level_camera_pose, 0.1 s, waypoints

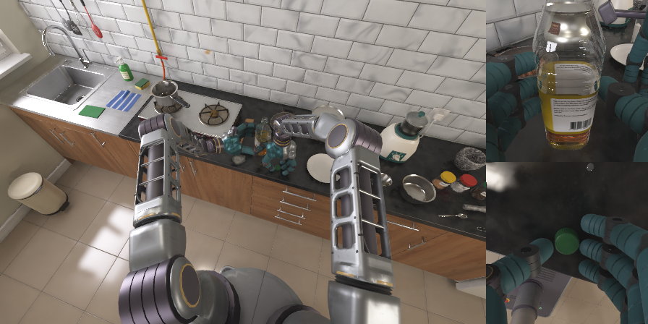R 201 1105 720, 5 100 0, 99 -5 9, 37, tips 0 -34 232, 37 31 234, 0 31 234, -37 31 234. L 100 1015 857, 93 16 34, 35 0 -94, 75, tips 0 54 233, 37 -49 235, 0 -49 235, -37 -49 235. Camera 1135, 0 83 56, 100 0 0
R550776430505600500599495509037t500500500i500500500m500500500r500500500 L525754464593516534535500406075t500500500i500500500m500500500r500500500

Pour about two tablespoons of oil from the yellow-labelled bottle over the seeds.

R551778430506600500599494509031t500503500i500497500m500497500r500497500 L525754464593516533534500406060t500489498i500504499m500504499r500504499
